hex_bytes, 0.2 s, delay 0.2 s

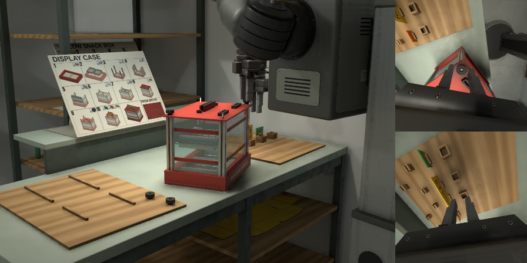R 226 308 1757, 0 100 0, 62 0 -78, 20. L 158 217 1482, 0 100 0, 31 0 -95, 34. Base. Camera 454, 0 22 98, 100 0 0

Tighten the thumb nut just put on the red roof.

800800800800800800D0D7FE8018097FE7FF30AB17800800800
